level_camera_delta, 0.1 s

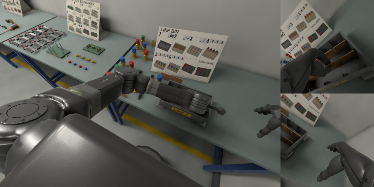R 492 450 160, 0 100 0, 46 0 89, 96, tips 15 -12 123, 21 106 124, 4 106 125, -13 107 122, -28 104 102. L 276 569 311, -1 100 5, -41 4 -91, 1, tips 15 -38 124, 24 -53 126, 7 -54 125, -10 -41 59, -22 -41 53. Base. Head 28 56. Camera 1475, 0 83 56, 100 0 0

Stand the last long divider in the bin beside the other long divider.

R500500500 L501502500500500500499t500501500i500501500m500501500r500500500l500500500 B500500500
